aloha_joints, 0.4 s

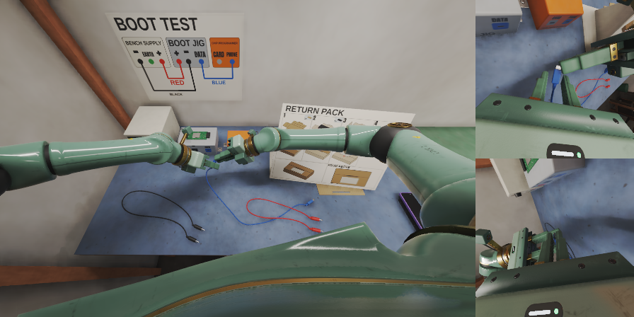R joints 64 40 -91 96 -73 23 -152, 469 -24 116, 19 84 -50, -11 -49 -86, 7. L joints 83 30 -110 96 98 -32 30, 455 4 101, 8 -63 -77, -65 -62 44, 27. Torso joints 376. Base. Head -13 55. Camera 123 -16 602, 56 -13 -82, -22 -97 0
[1.443, 0.520, -1.912, 1.680, 1.717, -0.565, 0.525, 0.25, 1.119, 0.699, -1.592, 1.668, -1.279, 0.401, -2.652, 0.06, 0.376, 0.000, 0.000, 0.000, -0.226, 0.961]

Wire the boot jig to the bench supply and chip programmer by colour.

[1.439, 0.511, -1.912, 1.673, 1.707, -0.560, 0.533, 0.25, 1.118, 0.699, -1.591, 1.668, -1.278, 0.402, -2.653, 0.00, 0.376, 0.000, 0.000, 0.000, -0.226, 0.960]
